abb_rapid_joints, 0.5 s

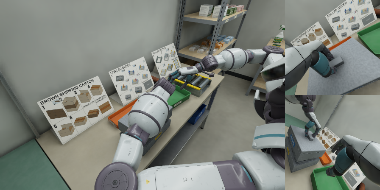R joints 144 81 -117 135 66 -28 31, 610 -213 1108, 33 26 -91, 72 56 42, 73, tips 21 12 153, 30 104 155, 6 105 155. L joints 107 44 -76 125 54 -90 75, 656 69 1050, -2 -1 -100, -100 4 2, 23, tips 21 -36 153, 28 -80 154, 5 -80 154. Torso joints 448. Base. Camera 271 635 1671, 48 -65 -59, -80 -60 1
T_ROB_R: MoveAbsJ [143.6,81.4,-117.2,134.7,65.9,-28.5,30.9], vmax, fine, tool0;
T_ROB_R: g_MoveTo 72.6;
T_ROB_R: Set_thumb [20.9,11.6,153.4];
T_ROB_R: Set_index [29.7,104.3,154.7];
T_ROB_R: Set_middle [5.8,104.9,154.8];
T_ROB_L: MoveAbsJ [107.4,44.3,-76.5,125.2,53.9,-90.0,75.0], vmax, fine, tool0;
T_ROB_L: g_MoveTo 23.4;
T_ROB_L: Set_thumb [20.9,-36.1,152.9];
T_ROB_L: Set_index [28.5,-79.7,154.4];
T_ROB_L: Set_middle [5.3,-80.2,154.0];
Set_torso [447.5];
Set_base [0.0,0.0,0.0];

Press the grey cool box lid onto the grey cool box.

T_ROB_R: MoveAbsJ [143.5,81.4,-117.3,134.7,65.8,-28.4,31.0], vmax, fine, tool0;
T_ROB_R: Set_thumb [21.0,11.8,153.4];
T_ROB_R: Set_index [29.4,104.7,154.7];
T_ROB_R: Set_middle [5.8,104.7,154.7];
T_ROB_L: MoveAbsJ [106.3,44.4,-77.7,125.4,52.1,-88.9,75.7], vmax, fine, tool0;
T_ROB_L: g_MoveTo 8.6;
T_ROB_L: Set_thumb [24.4,-72.0,138.9];
T_ROB_L: Set_index [28.8,-55.5,145.5];
T_ROB_L: Set_middle [6.0,-68.2,149.2];
Set_base [0.0,0.1,0.0];
